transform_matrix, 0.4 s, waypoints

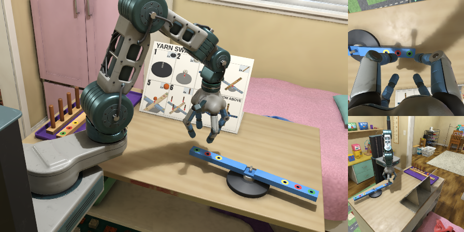R 458 -311 127, 0 0 -100, 79 62 0, 64, tips 0 -41 157, 41 0 158, 0 41 157, -41 0 157. Base. Camera -529 -485 773, 82 24 -51, 32 -95 7
matrix: -0.616 0.787 0.000 0.458 0.787 0.616 -0.002 -0.311 -0.002 -0.001 -1.000 0.127; gripper: 0.064; thumb: 0.000 -0.041 0.157; index: 0.041 0.000 0.158; middle: 0.000 0.041 0.157; ring: -0.041 0.000 0.157
base: 0.000 0.000 0.000

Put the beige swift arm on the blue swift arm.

matrix: -0.641 0.768 -0.002 0.504 0.768 0.641 0.004 -0.156 0.004 0.001 -1.000 0.129; thumb: 0.000 -0.041 0.158
